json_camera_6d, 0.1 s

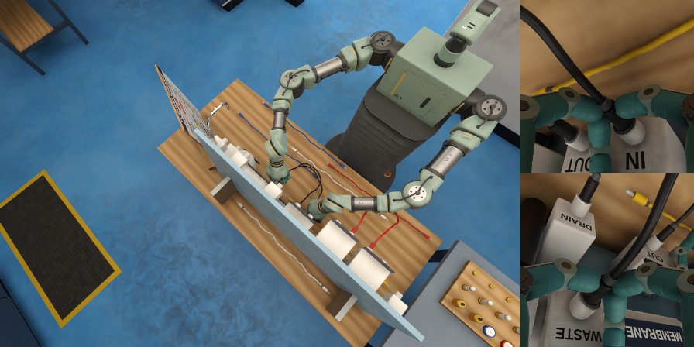R 80 50 1166, 8 63 77, 72 50 -48, 8, tips 0 -15 133, 9 8 132, -3 9 131. L 225 190 1242, -31 31 90, 67 74 -3, 8, tips 0 15 133, 9 -7 133, -3 -9 131. Base. Camera 1301, -5 -33 -94
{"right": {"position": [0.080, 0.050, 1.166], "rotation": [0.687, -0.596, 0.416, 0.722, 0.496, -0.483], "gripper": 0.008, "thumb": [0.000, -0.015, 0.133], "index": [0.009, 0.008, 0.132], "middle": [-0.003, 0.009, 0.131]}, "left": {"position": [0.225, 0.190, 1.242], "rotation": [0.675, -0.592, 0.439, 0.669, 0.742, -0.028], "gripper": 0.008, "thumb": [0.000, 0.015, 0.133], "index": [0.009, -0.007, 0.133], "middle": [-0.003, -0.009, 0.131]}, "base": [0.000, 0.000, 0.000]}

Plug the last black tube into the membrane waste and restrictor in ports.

{"right": {"position": [0.080, 0.051, 1.166], "rotation": [0.687, -0.597, 0.414, 0.722, 0.495, -0.484], "gripper": 0.000, "thumb": [0.000, 0.000, 0.122], "index": [-0.005, -0.003, 0.118], "middle": [0.007, -0.004, 0.119]}, "left": {"position": [0.220, 0.196, 1.237], "rotation": [0.676, -0.596, 0.432, 0.671, 0.741, -0.027], "gripper": 0.000, "thumb": [0.000, 0.000, 0.123], "index": [-0.008, 0.005, 0.117], "middle": [0.006, 0.003, 0.119]}, "base": [0.000, 0.000, 0.000]}
